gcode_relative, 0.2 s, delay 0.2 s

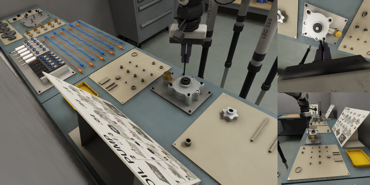R 540 115 128, 2 0 -100, 67 -74 1, 4. Base. Camera 923 521 527, -28 -65 -71, -85 51 -13

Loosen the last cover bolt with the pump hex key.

G91 G1 X0.5 Y-1.1 Z-1.5 A0.0 B0.0 C0.0 S0.0
